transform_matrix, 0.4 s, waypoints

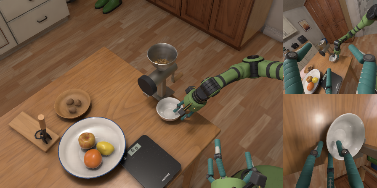R 529 -286 32, 43 -9 -90, 88 -20 44, 42. L 475 85 416, -10 -99 -7, -99 10 -3, 102. Camera 663 406 1100, 3 -60 -80, -100 0 -5
right matrix: 0.214 0.878 0.428 0.529 0.977 -0.196 -0.086 -0.286 0.008 0.437 -0.899 0.032; gripper: 0.042
left matrix: -0.033 -0.995 -0.098 0.475 -0.067 0.100 -0.993 0.085 0.997 -0.026 -0.070 0.416; gripper: 0.102

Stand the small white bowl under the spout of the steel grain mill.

right matrix: 0.215 0.877 0.431 0.531 0.977 -0.196 -0.087 -0.287 0.008 0.439 -0.898 0.027; gripper: 0.002
left matrix: -0.033 -0.995 -0.098 0.475 -0.067 0.100 -0.993 0.086 0.997 -0.026 -0.070 0.416
